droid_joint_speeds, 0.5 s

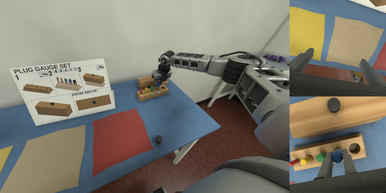R joints 84 44 -94 69 -98 66 26, 603 -304 944, 29 1 -96, 3 -100 0, 23. L joints -25 114 25 102 111 -84 21, 396 404 1088, 0 0 -100, 0 -100 0, 110. Torso joints 458. Base. Head -20 43. Camera 118 -28 1336, 69 -25 -68, -34 -94 0

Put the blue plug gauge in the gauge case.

[-0.04, -0.01, -0.01, -0.02, -0.01, -0.04, 0.00, 1.00, 0.00, 0.00, 0.00, 0.00, 0.00, 0.00, 0.00, 0.00, 0.000, 0.000, 0.000, 0.000, 0.00, 0.00]
